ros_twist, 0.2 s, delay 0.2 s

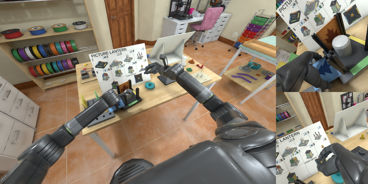R 582 -308 1030, 47 68 -57, 82 -57 0, 16, tips 15 31 124, 24 63 125, 7 62 125, -10 40 66, -22 39 59. L 497 -43 889, 0 -4 -100, -100 -8 1, 80, tips 15 1 125, 24 -95 126, 7 -93 125, -9 -40 58, -21 -40 52. Base. Head -23 48. Camera 66 -33 1466, 61 -25 -75, -38 -92 0

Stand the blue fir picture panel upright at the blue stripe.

right_twist: {linear: {x: 0.000, y: 0.000, z: 0.000}, angular: {x: 0.00, y: 0.00, z: 0.00}}
right_gripper: {position: 0.017}
right_thumb: {thumb_x: 0.000, thumb_y: 0.000, thumb_z: 0.000}
right_index: {index_x: 0.000, index_y: 0.000, index_z: 0.000}
right_middle: {middle_x: 0.000, middle_y: 0.000, middle_z: 0.000}
right_ring: {ring_x: 0.000, ring_y: 0.000, ring_z: 0.000}
right_little: {little_x: 0.000, little_y: 0.000, little_z: 0.000}
left_twist: {linear: {x: 0.001, y: 0.008, z: 0.046}, angular: {x: 0.00, y: 0.00, z: 0.00}}
left_gripper: {position: 0.064}
left_thumb: {thumb_x: 0.000, thumb_y: 0.000, thumb_z: 0.000}
left_index: {index_x: 0.000, index_y: 0.000, index_z: 0.000}
left_middle: {middle_x: 0.000, middle_y: 0.000, middle_z: 0.000}
left_ring: {ring_x: 0.000, ring_y: 0.000, ring_z: 0.000}
left_little: {little_x: 0.000, little_y: 0.000, little_z: 0.000}
cmd_vel: {linear: {x: 0.000, y: 0.000}, angular: {z: 0.00}}
head: {pan: 0.00, tilt: 0.00}
